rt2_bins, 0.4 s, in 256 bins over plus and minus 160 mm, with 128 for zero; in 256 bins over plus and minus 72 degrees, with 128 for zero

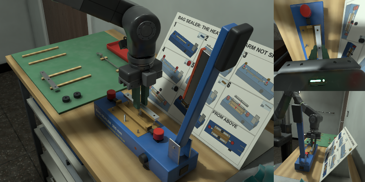R 267 560 96, 1 0 -100, -8 100 0, 15. Base. Camera 816 198 571, -70 45 -55, 53 85 1

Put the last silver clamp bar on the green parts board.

0 128 128 133 128 128 128 241 128 128 128
